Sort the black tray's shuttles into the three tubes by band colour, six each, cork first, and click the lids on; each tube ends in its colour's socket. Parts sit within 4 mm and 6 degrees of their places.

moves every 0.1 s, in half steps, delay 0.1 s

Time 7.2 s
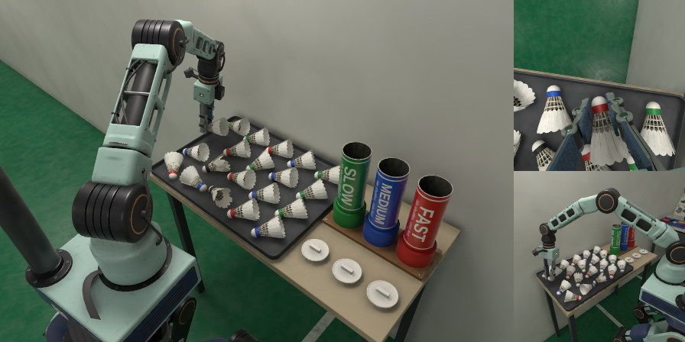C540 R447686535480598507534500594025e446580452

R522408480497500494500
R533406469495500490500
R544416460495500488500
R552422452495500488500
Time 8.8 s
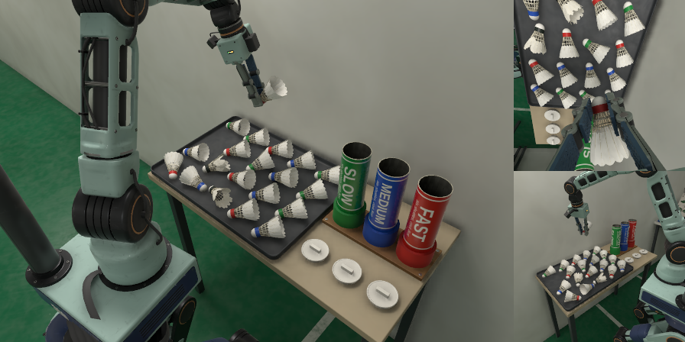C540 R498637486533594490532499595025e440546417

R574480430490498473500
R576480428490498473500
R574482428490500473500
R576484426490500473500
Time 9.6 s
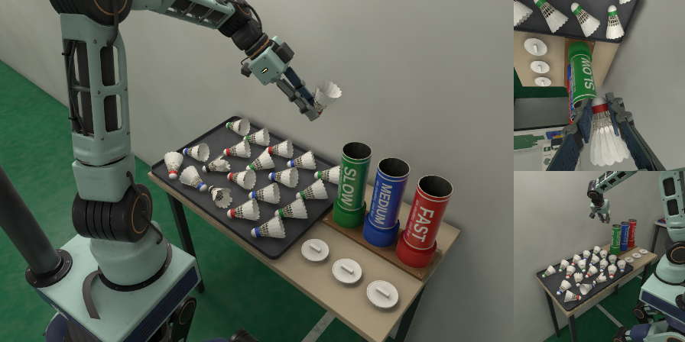C540 R531630455566573480530500595025e438541405

R574494428492500477500
R576496428492500477500
R576498430494498479500
R578500426494498481500
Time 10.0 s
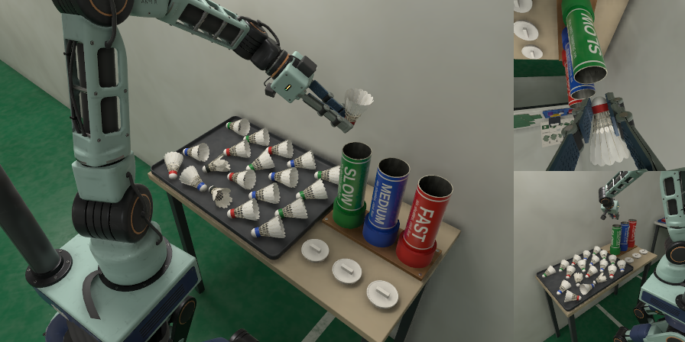C540 R548629439577560477529500596025e440541404

R576500426494500481500
R576504426494500481500
R574508430495498486500
R576512428497498488500
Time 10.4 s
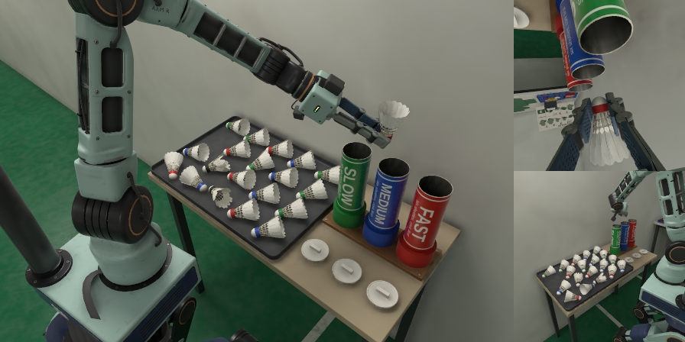C540 R564630424583549475529501596025e444543407

R574518430497500490500
R565522437497500492500
R555526448
R542530459
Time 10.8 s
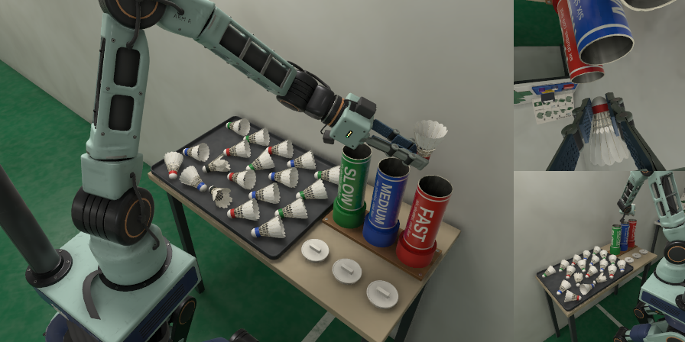C540 R579634410586544474529501596025e453547413

R528532472
R517532485
R508526495
R502518498
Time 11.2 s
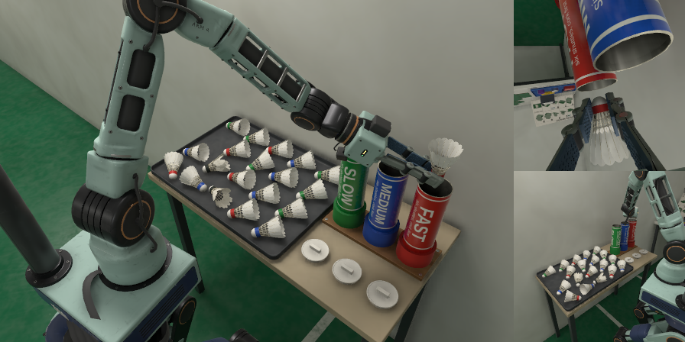C540 R583641406586544474528501596025e458551417

hold
hold
hold
R502500500
R504502502
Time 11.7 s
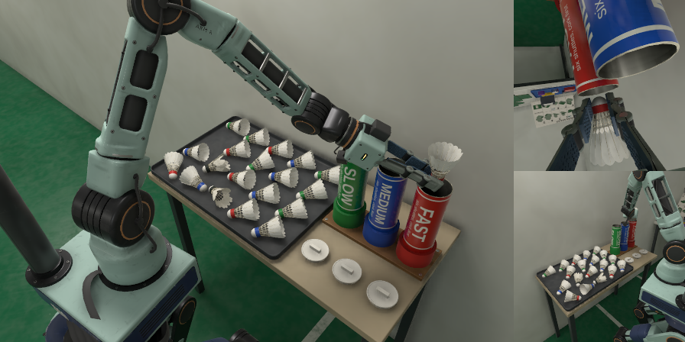C540 R583642406586544474528501596025e459551417

R506504502
R506502502
R504500500502498500500
R500500500502498500540
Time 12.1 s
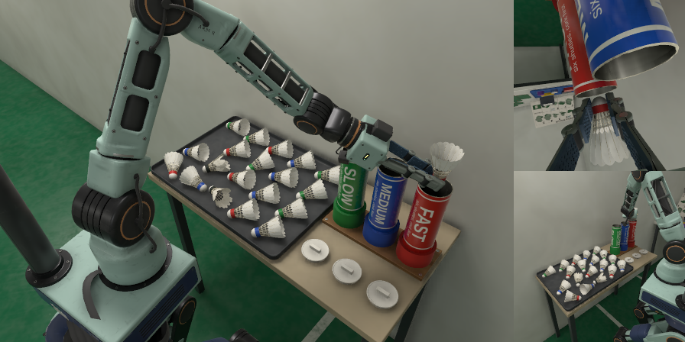C540 R584642406586544475528501596025e460552417

R500500498500500500540
R500500500500500500540
R500500500500500500540
R498500500500500500531
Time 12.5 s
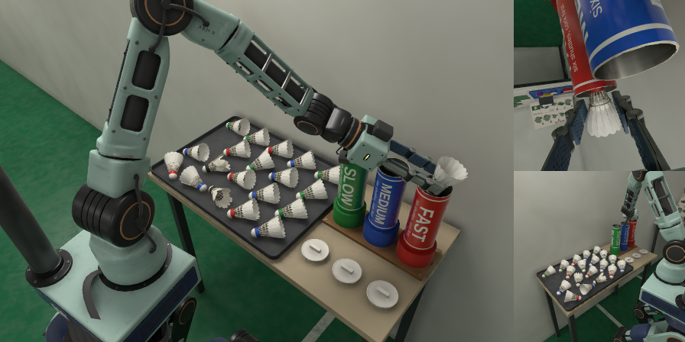C540 R584642406586544475528500596059e460552417

hold
hold
hold
hold
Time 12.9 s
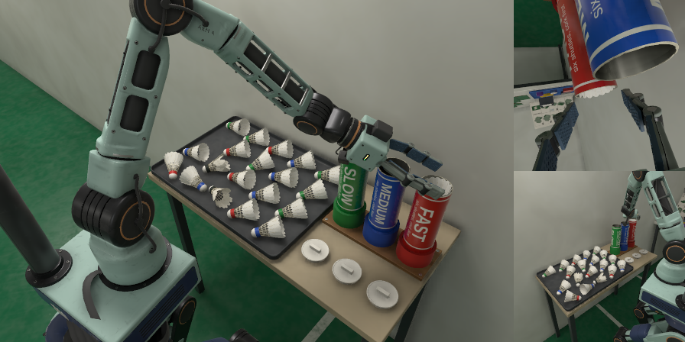C540 R584642406586544475528500596076e460552417

hold
hold
hold
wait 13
R500496500
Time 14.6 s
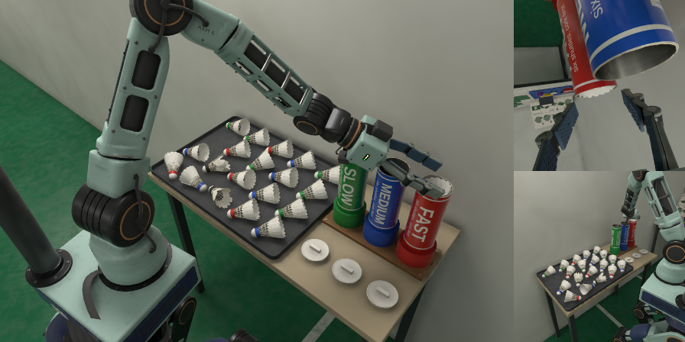C540 R584642406586544475528500596076e460552417

R500488500
R494478503
R487472509
R474470518
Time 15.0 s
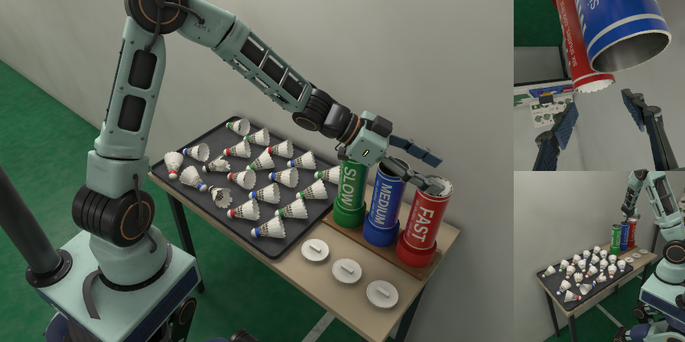C540 R583638407586544475528500596076e457550415

R461470529502502504500
R447474538503502508500
R436482543505502510464
R426490550507504515500
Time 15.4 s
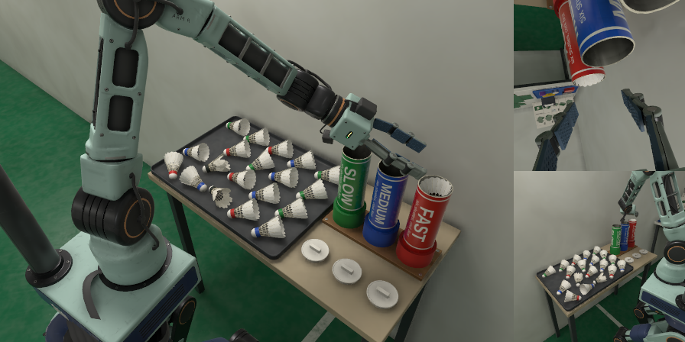C540 R572633414584548475529499596076e448544408

R417496557508504519500
R417500559508504521500
R417502557510504523500
R419506559512506527500
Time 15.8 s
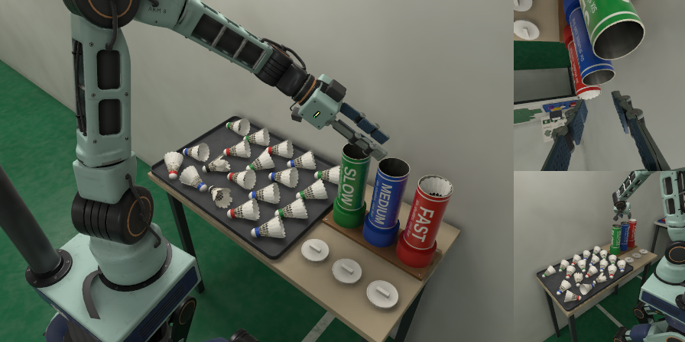C540 R554632427575562477531497595040e442540400

R417510559512506529500
R417514561512506529500
R417514557514506529500
R415516559515506531500
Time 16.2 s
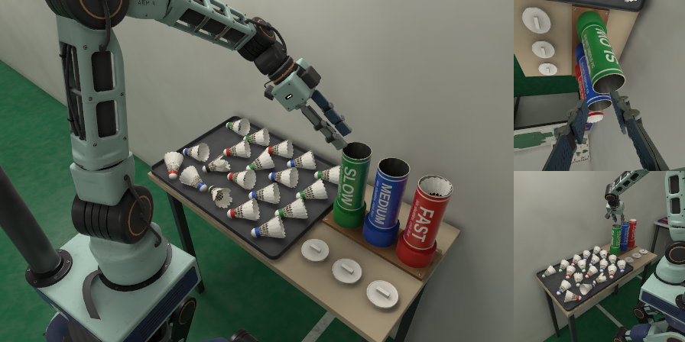C540 R536634439560578480536496593040e440539397

R415520559515506533500
R415524559513506533500
R415526557515506533500
R417528557515506533500
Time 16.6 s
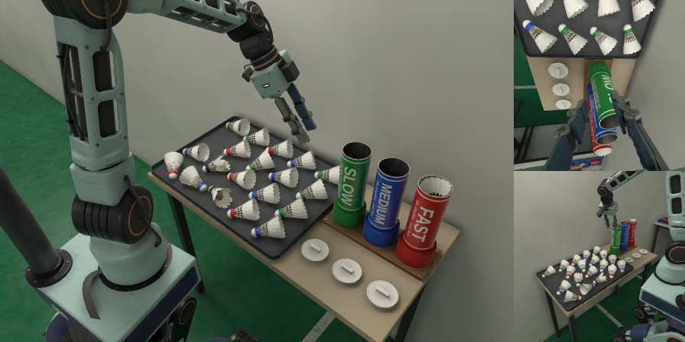C540 R517639451539591487541495591040e439539398

R419528555513508533500
R421532556513508531500
R421536556515506531500
R423540552514506529500
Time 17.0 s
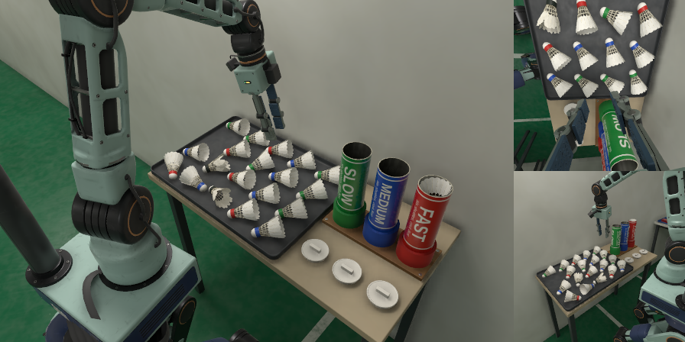C540 R499646463516599496546496589040e441540402

R423546552514506529500
R426552550512504527500
R430554548512504525500
R432562546512504523500
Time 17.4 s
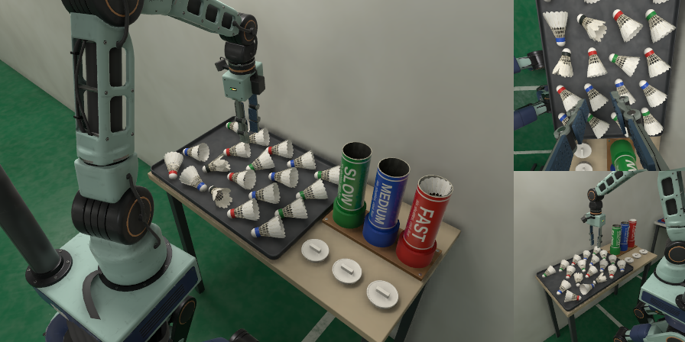C540 R483656474497600504550498587040e443543408

R440568541510506521500
R449578536508504519500
R459584531507502515500
R472584520505502508500
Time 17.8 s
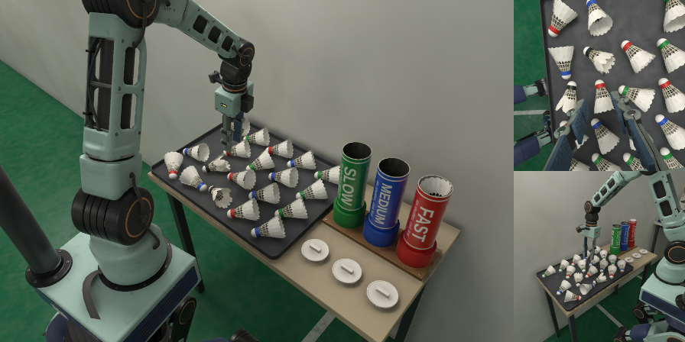C540 R472672482484598510552500585040e447548417

R483578511
R494568503
R498560502
R502550500
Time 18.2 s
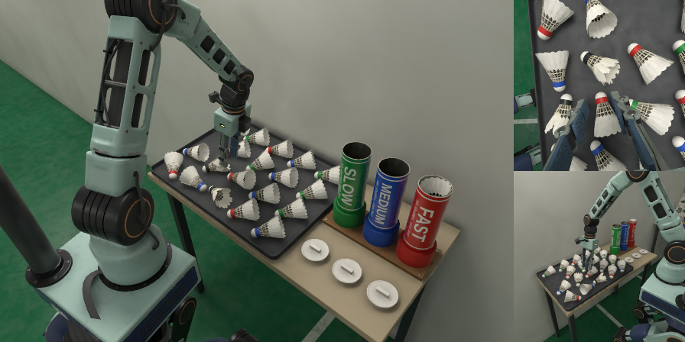C540 R469687484482598511553500585040e451554425

R502544498
R500540498
R498538500
R500536500
